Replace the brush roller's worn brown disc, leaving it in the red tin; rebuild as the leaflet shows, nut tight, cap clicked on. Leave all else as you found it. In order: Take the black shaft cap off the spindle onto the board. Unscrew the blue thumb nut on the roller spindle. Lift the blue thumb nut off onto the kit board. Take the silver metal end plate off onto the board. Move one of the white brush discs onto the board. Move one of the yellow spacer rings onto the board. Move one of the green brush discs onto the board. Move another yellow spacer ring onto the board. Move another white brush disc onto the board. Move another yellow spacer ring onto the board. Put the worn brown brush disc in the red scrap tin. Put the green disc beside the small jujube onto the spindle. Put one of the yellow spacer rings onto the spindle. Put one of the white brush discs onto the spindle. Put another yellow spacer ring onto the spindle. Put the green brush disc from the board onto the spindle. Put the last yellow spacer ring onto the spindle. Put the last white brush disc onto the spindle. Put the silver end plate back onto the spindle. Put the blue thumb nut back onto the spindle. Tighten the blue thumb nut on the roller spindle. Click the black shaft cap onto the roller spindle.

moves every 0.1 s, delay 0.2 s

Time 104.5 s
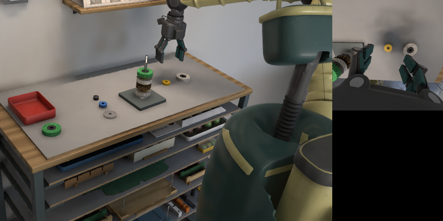C531 R524655611500600500589500546078e631567565

R493465487e497489488
R488475479e492490487
R483484472e489490487
R479491465e486490486
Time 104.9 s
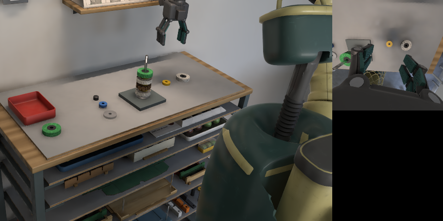C531 R522636608500600500589500546078e630561559

R476497459e484490485
R475500457e483491485
R475500457e482491485
R478502461e482493487
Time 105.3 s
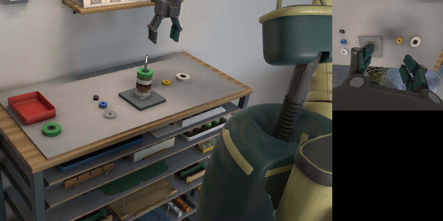C531 R513633595500600500589500546078e625557554

R480505466e484495489
R486513477e487499495
R493520488e492502501
R498527496e495505505
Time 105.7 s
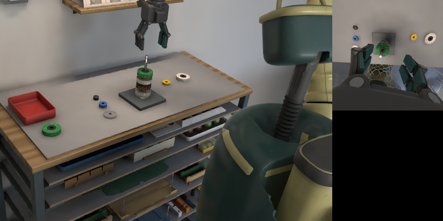C531 R502635577500600500589500546078e616554548

R500531499e495506507
R500529500e495506507
R500524500e496505506
R501520500e497505505
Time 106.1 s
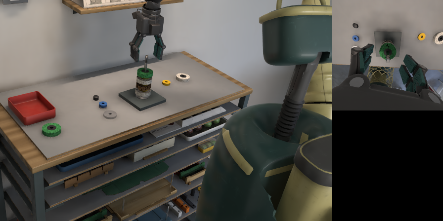C531 R501647575500600500589500546078e614556550

R501518500e497504504
R500515499e497503504
R500512499
hold
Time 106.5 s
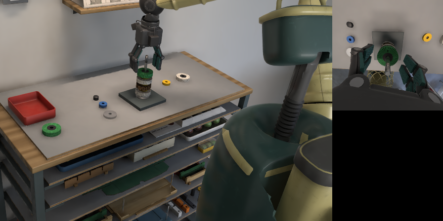C531 R501654575500600500589500546078e613558552

R500501500
hold
hold
R500500500500500500473
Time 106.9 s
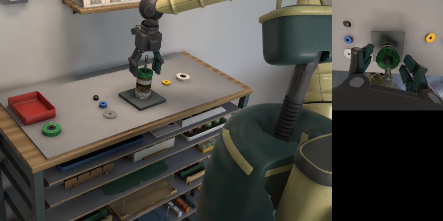C531 R501658575500600500589500547078e612558553

hold
hold
hold
hold
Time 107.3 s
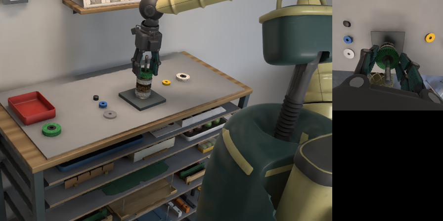C531 R501658575500600500589500546056e612558553

R500500499500500500494
hold
hold
R500495500
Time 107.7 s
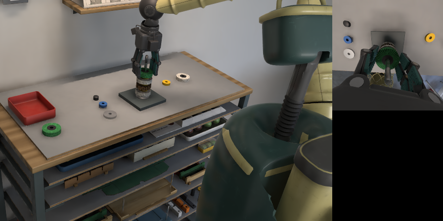C531 R501658575500600500589500547055e612558553

R500489500
R500482500
R500478500
R500478500e505496496
R500479500e504497497
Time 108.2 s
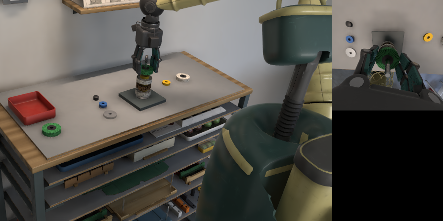C531 R501653575500600500589500546055e613557551

R499478500e503497496
R499478499e503496495
R500478498e503496495
R501478499e503496495
